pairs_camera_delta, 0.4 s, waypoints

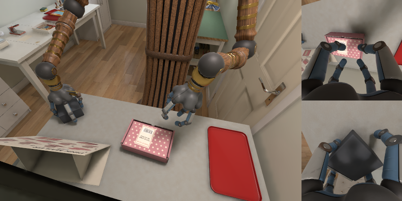R -487 48 878, -2 65 76, -84 40 -37, 114, tips 0 -59 189, 97 0 179, 0 74 188, -97 0 179. L 105 68 669, -33 65 68, 84 -12 53, 58, tips 0 39 179, 39 0 179, 0 -38 178, -39 0 179. Base. Camera 751, 3 -66 -75

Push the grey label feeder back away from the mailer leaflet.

R: position x=+14 y=-12 z=+9 rotation rx=-0.5 ry=+8.3 rz=+9.9 grip=-15 thumb thumb_x=+0 thumb_y=+29 thumb_z=-6 index index_x=+0 index_y=+0 index_z=+0 middle middle_x=-3 middle_y=-19 middle_z=+0 ring ring_x=+0 ring_y=+0 ring_z=+0 | L: position x=-1 y=+1 z=+0 grip=+1 thumb thumb_x=+0 thumb_y=+0 thumb_z=+0 index index_x=+0 index_y=+0 index_z=-1 middle middle_x=+0 middle_y=+0 middle_z=+0 ring ring_x=+0 ring_y=+0 ring_z=+0 | base forward=+0 left=+0 turn_left=+0.0
